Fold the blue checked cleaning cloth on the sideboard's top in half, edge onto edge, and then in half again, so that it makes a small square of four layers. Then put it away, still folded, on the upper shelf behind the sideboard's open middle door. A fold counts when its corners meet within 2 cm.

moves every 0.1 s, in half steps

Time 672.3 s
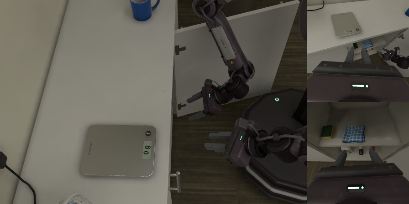C557 R509805435421562498497500600070e529713486 L519723359428559537545500589022e641675311

hold
hold
hold
hold
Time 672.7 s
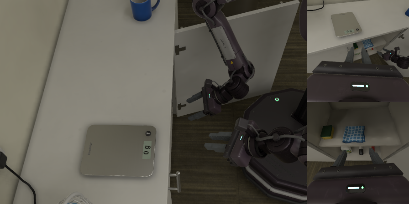C557 R509805435421561498497500600070e529713486 L519723359428559537545500589022e641675311

done
